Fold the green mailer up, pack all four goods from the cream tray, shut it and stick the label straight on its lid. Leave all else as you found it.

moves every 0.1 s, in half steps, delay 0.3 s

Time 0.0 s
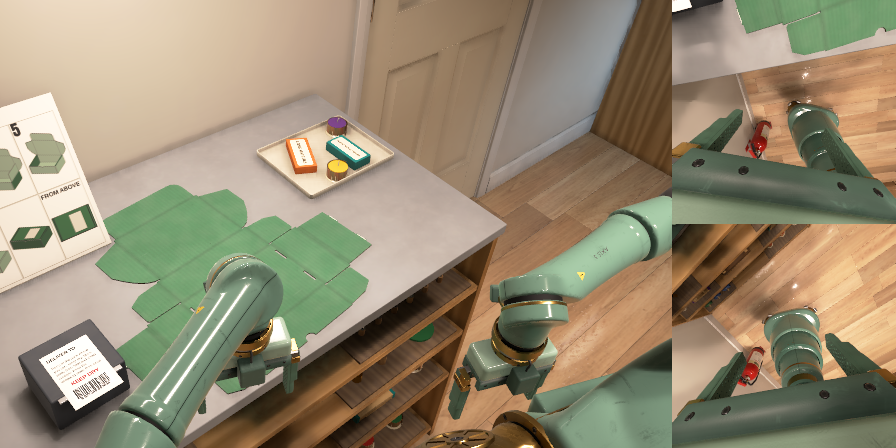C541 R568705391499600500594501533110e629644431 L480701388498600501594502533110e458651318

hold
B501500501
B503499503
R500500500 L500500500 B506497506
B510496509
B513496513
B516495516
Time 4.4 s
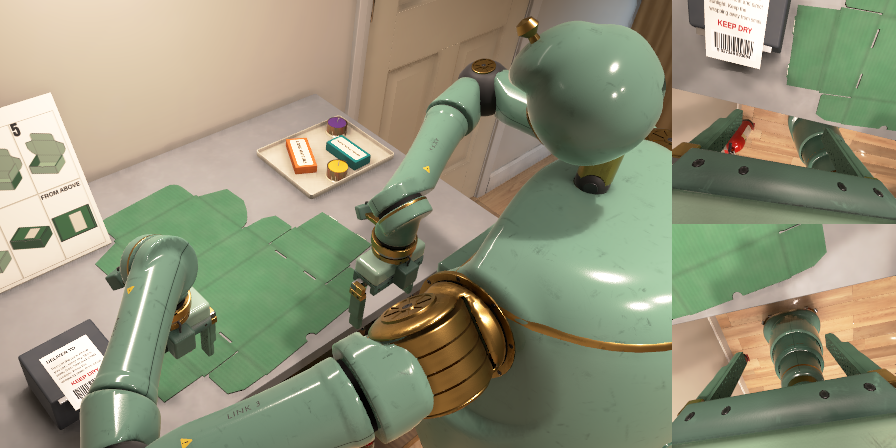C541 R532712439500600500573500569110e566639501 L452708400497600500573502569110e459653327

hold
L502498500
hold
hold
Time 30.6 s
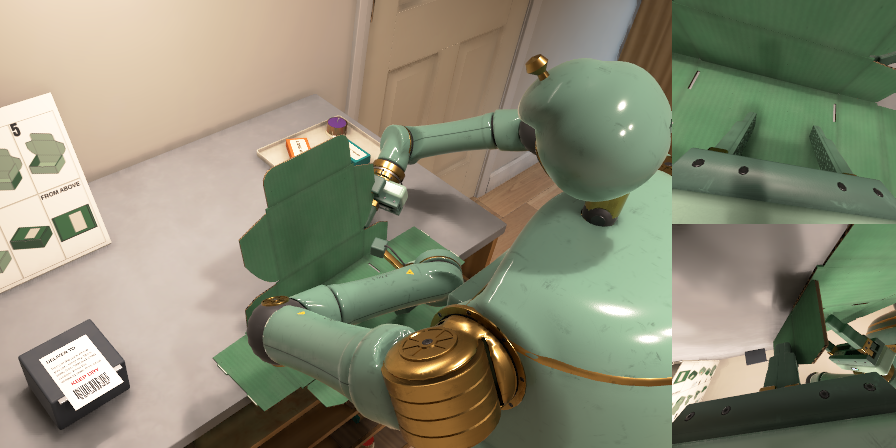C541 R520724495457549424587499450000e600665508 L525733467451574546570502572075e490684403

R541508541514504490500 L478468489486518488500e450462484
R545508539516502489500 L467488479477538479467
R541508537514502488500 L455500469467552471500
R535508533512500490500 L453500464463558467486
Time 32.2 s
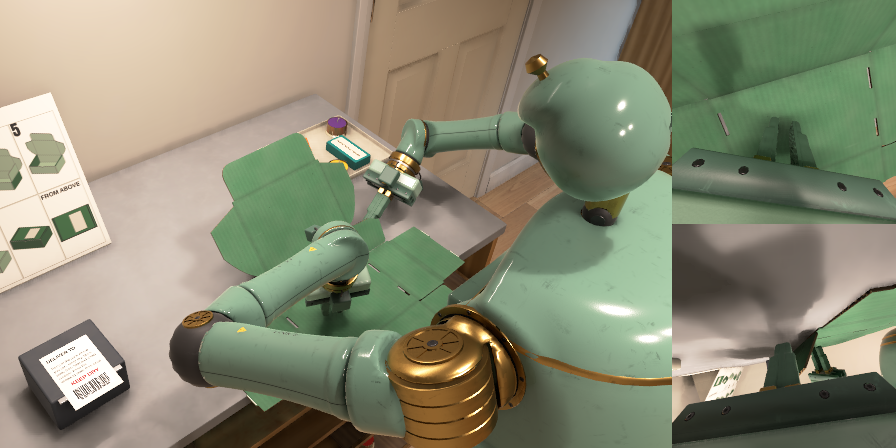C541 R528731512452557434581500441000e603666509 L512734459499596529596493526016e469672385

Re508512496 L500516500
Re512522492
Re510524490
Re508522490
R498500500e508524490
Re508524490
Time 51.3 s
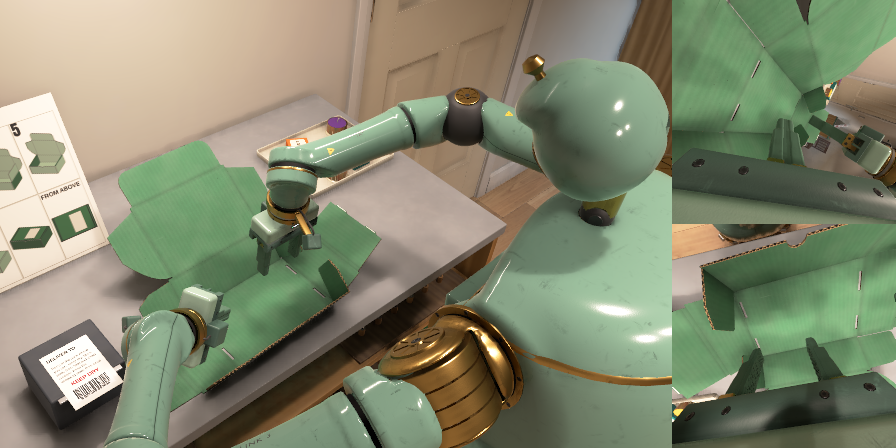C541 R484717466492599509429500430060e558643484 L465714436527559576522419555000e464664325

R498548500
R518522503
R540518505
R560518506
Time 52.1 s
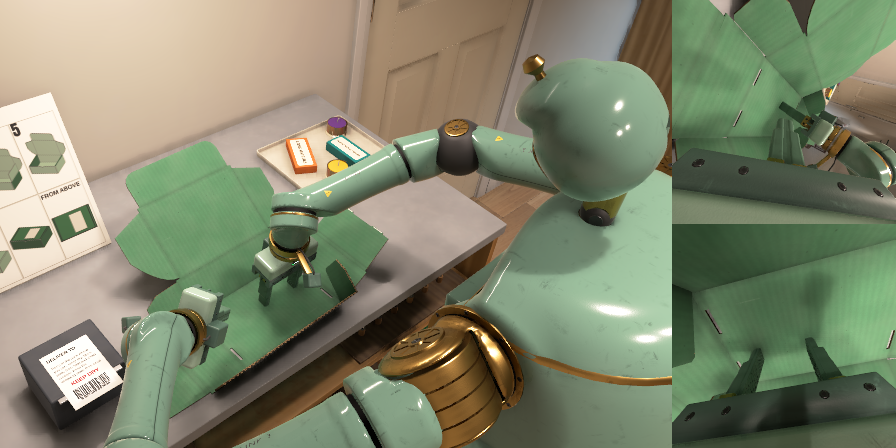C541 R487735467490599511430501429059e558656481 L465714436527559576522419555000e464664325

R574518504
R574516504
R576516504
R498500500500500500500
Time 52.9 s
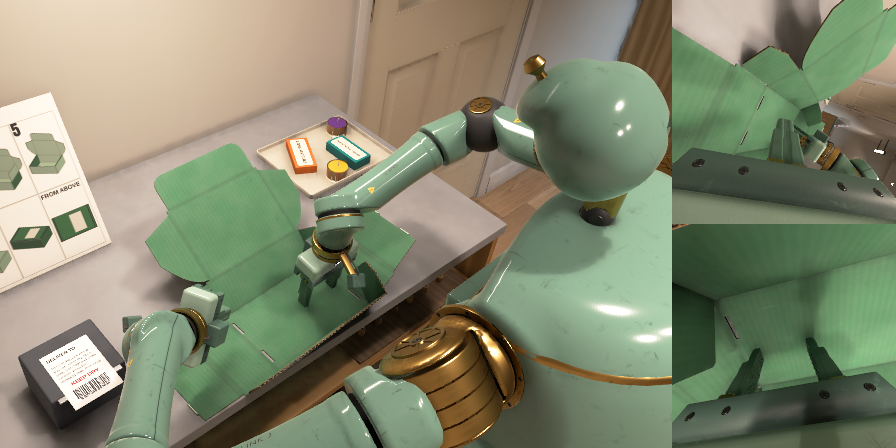C541 R503735468489599511430500429060e569653494 L466714436527559576522419555000e464664325

R496496498
R482484491
R467476483
R455484479500498498500
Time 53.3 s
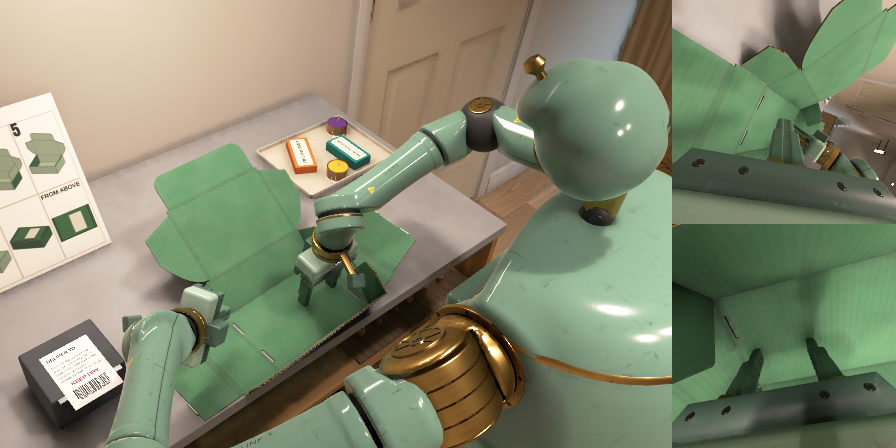C541 R503735468489599511430500429060e569653494 L466714436527559576522419555000e464664325

R457498479
R474502487
hold
hold
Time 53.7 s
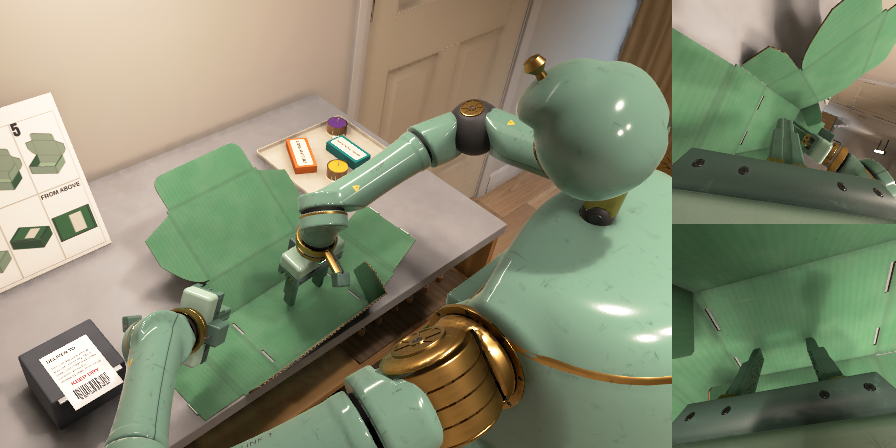C541 R496732465490599511430501428060e564652490 L466714436527559576522419555000e464664325

hold
hold
R496516498498498500500
R496530498
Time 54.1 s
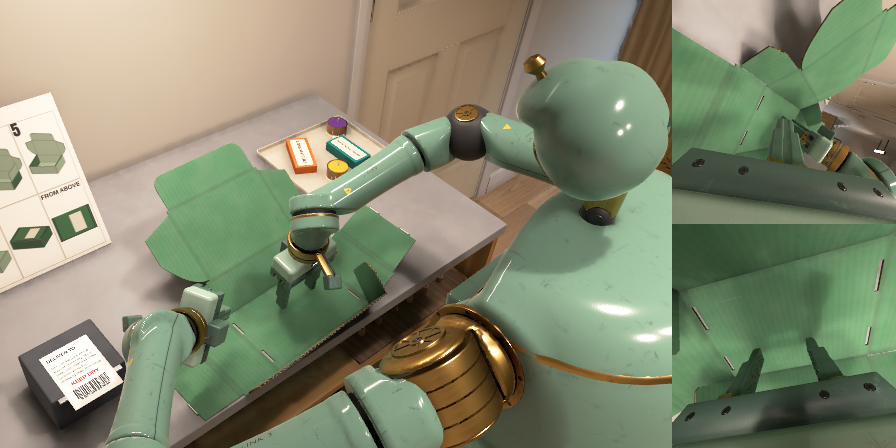C541 R494732464490599511430501428060e562653487 L466714436527559576522419555000e464664325

R512526500
R526512503
R540514505
R546514505
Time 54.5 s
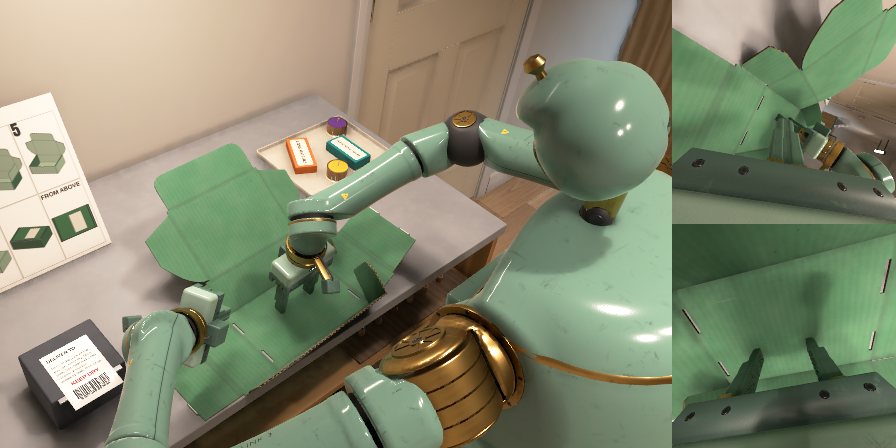C541 R493735463490599510431500428060e561655486 L466714436527559576522419555000e464664325

R548514506
R548514508
R546512507
R548512508
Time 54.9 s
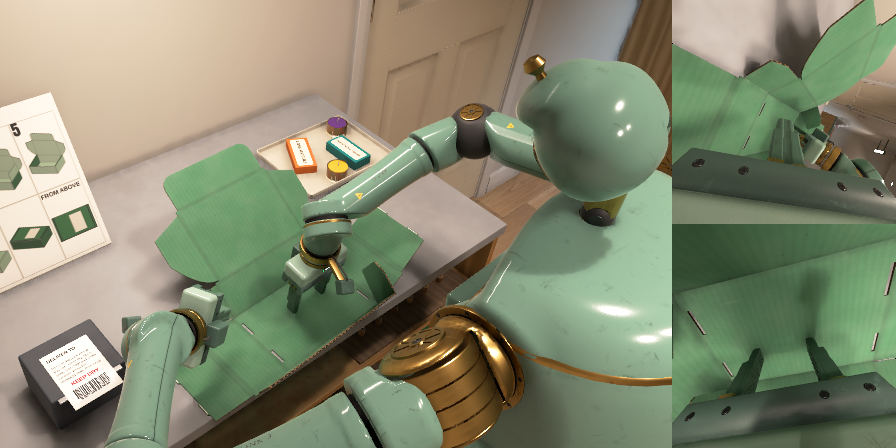C541 R500735464490599510431500427059e565654490 L466714436527559576522419555000e464664325

R546512509
R546512507
R544512507
R542512509
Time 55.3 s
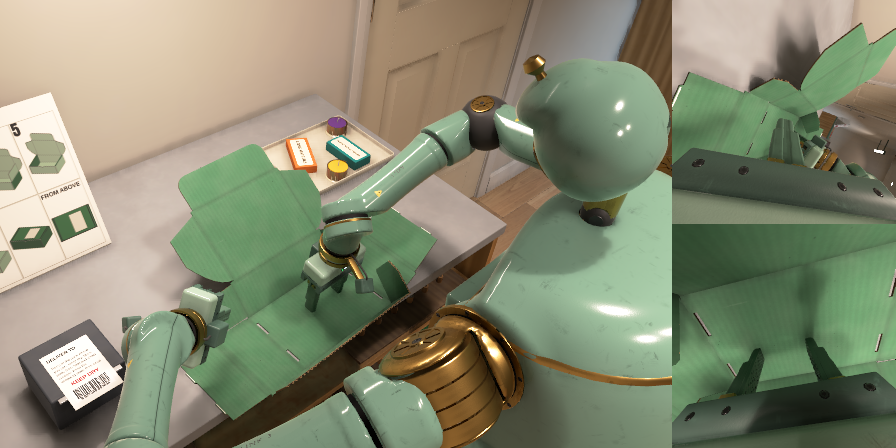C541 R508735465490599510431501428060e570653495 L466714436527559576522419555000e464664325

R544512507
R540514505
R528518503
R516522503
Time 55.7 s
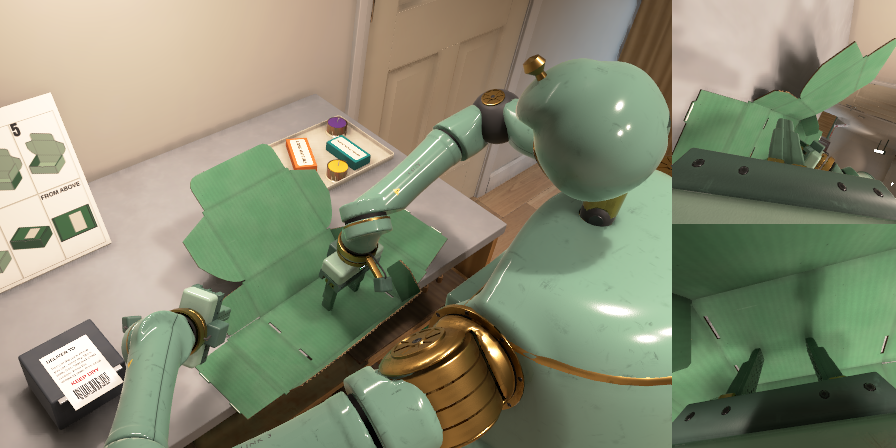C541 R515735467489599511431500427059e575652500 L466714436527559576522419555000e464664325

hold
hold
Le504508498
Le510522496
Le514534496
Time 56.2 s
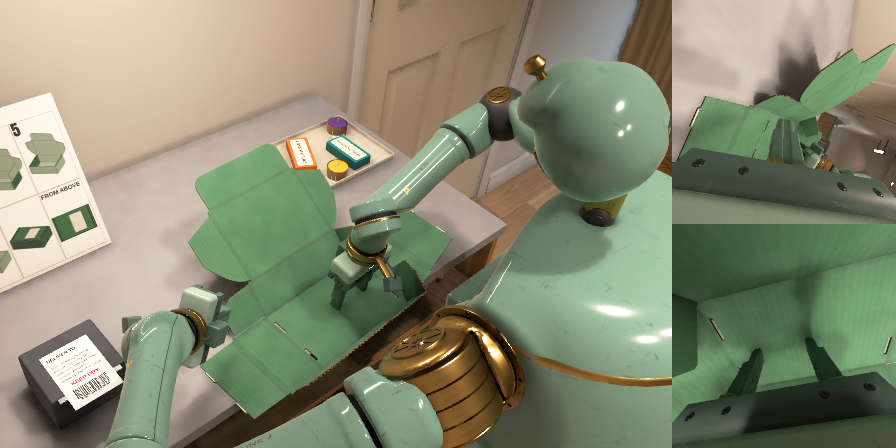C541 R518735467489599511431500427059e578652502 L466714436527559576522419555000e464664325

L502500502e516538497
Le518542499
Le522544499
Le526548503
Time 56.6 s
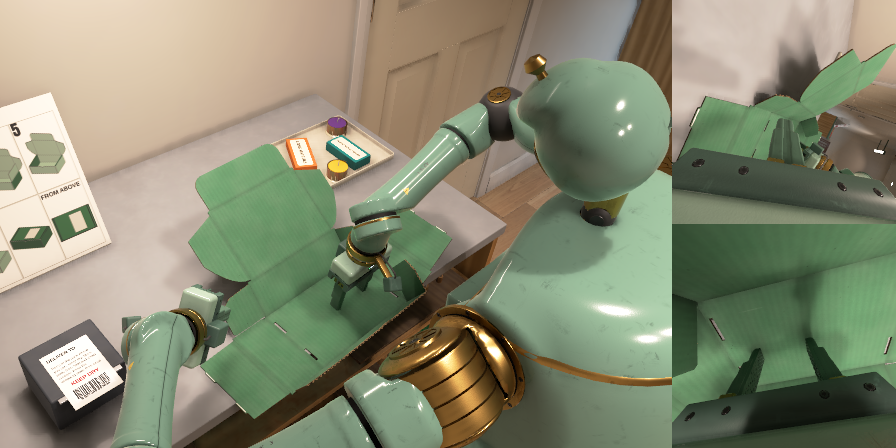C541 R518735467489599511431500427059e578652502 L466714436527559576522419555000e466668324

Le528550505
Le532554509
Le528546509
hold
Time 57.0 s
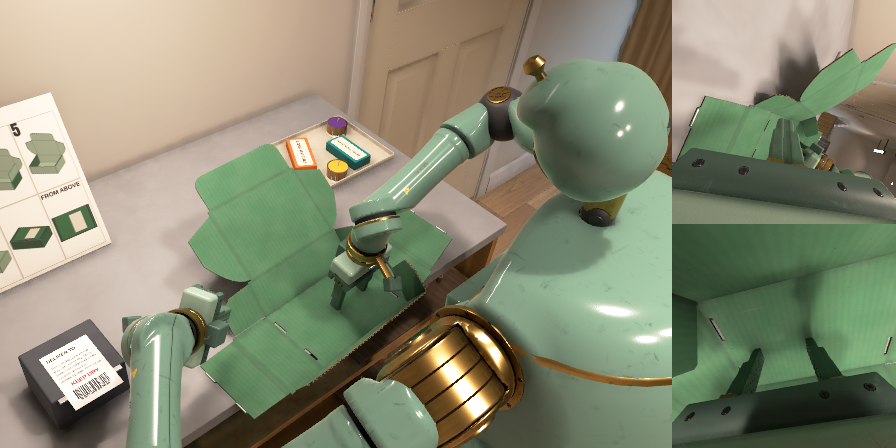C541 R518735467489599510431500427059e578652502 L466714436527559576522419555000e470678324

hold
hold
L498502504
R506522500 L487522520500496500500
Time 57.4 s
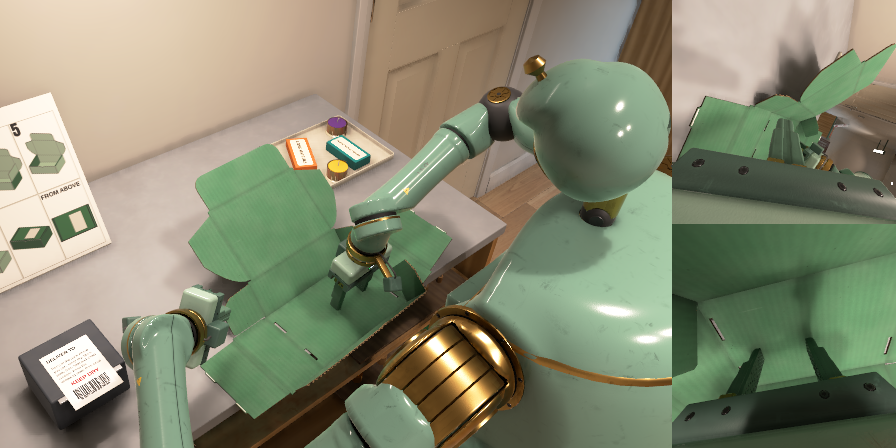C541 R518735467489599511431500427059e578652502 L466714436527559576521419555000e476686326

R500524500 L477542539500492500500
L468558553500490500500
R500524500 L466566557500490500500
L482566549
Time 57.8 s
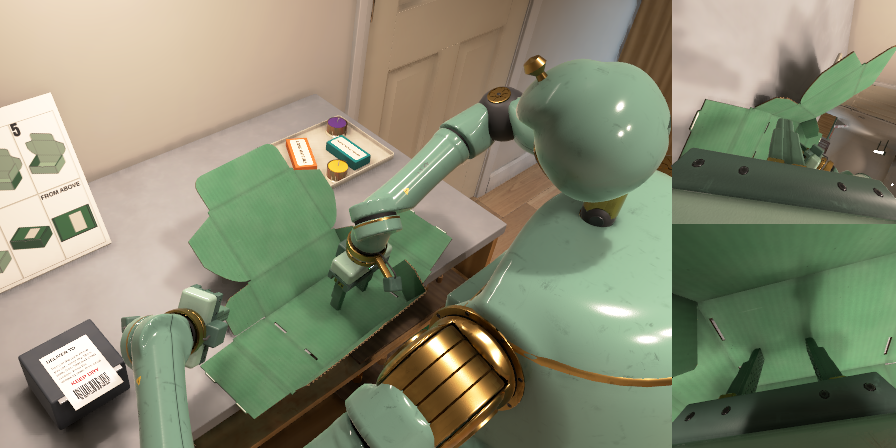C541 R518735467489599511431500427059e578652502 L464716437526559576521419555000e476687327

L505556536
L522520507500504500500
L535484479498512500500
L549464468496524502500
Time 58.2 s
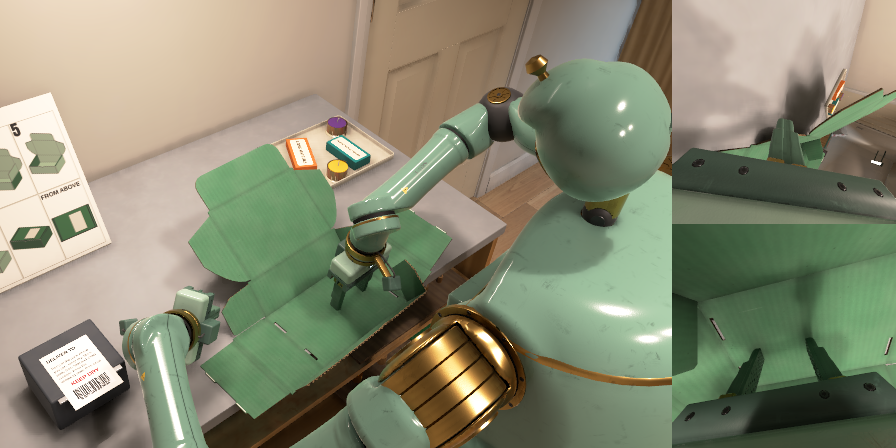C541 R518735467490599510431501427059e578652501 L459729448522559578518419556000e478695340

L565464474496536502500
L572472492496544502500
L574480510496546502500e489498542
L571488526492534504500
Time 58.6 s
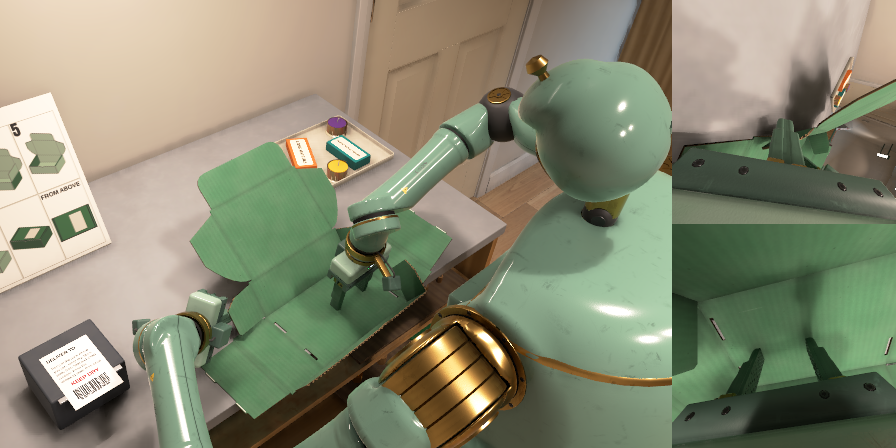C541 R518735467490599510431501427059e578652501 L467728446528560575523420555000e478694337

L565496536490516506500
L550504550488498508500
L536510561486484510500
L522516565486480510500
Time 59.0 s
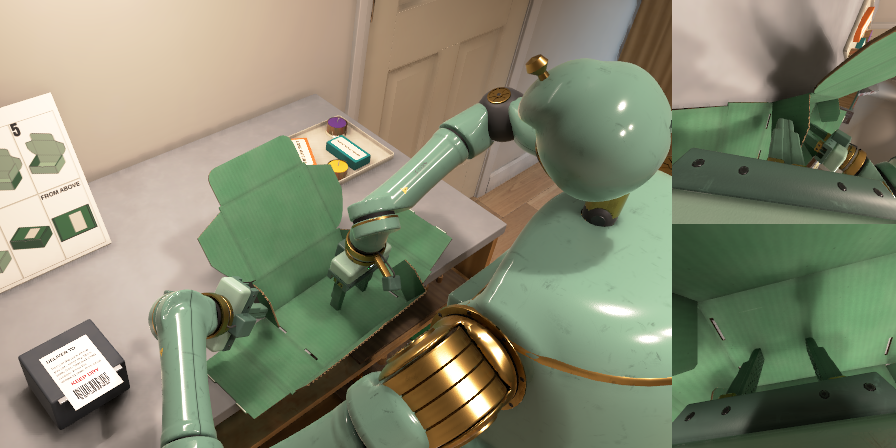C541 R518735467490599510431501427059e578652501 L482723447547564561541423549000e475693343

L512518558488482508500
L503514536494488506500
L498504510
L495494476504506496500
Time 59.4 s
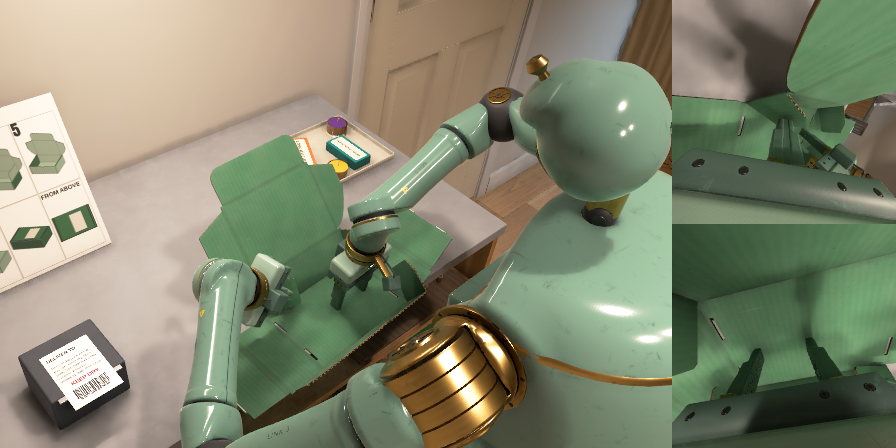C541 R518735467490599510431501427059e578652501 L491725458538573557542431560000e476694355

L490486452510516492500
L472486435516522489500e494494436
L460488425516524487500e496492432
L465490413514516488500e497484420
